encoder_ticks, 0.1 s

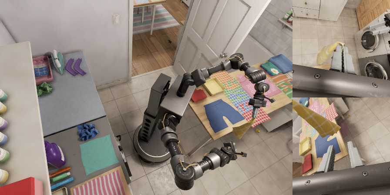R joints 134 53 -118 121 -27 12 -38, 532 -158 1170, 42 71 -56, 63 -68 -38, 30. L joints 130 33 -98 91 -50 34 123, 579 88 1267, 27 -67 -69, -81 -55 22, 2. Torso joints 680. Base. Camera 77 -801 2238, -19 53 -83, 88 47 9
3577,2647,706,3424,1738,2180,1615,30,3528,2424,932,3081,1480,2433,3446,2,680,0,0,2048

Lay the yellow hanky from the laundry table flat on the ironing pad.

3568,2654,713,3433,1732,2164,1720,30,3525,2423,936,3081,1478,2426,3466,3,680,0,0,2048
